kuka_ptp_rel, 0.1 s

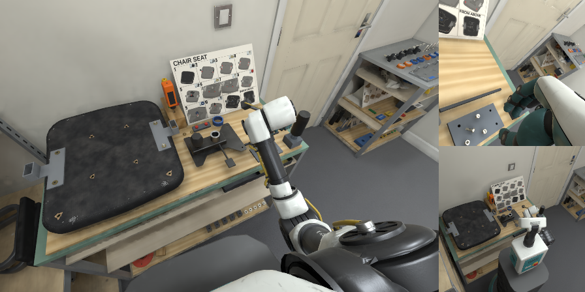R joints 15 16 115 -14 -100 43, 451 -380 171, 5 -5 -100, 65 -75 7, 24, tips 15 27 124, 24 66 125, 6 66 125, -10 40 66, -21 39 60. Torso joints 381. Base. Head -20 50. Camera 72 -30 677, 59 -22 -78, -34 -94 0

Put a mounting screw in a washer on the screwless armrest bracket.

PTP_REL {A1 -0.67, A2 -0.05, A3 -0.90, A4 -0.24, A5 1.21, A6 0.88}
GRIP(23.5)
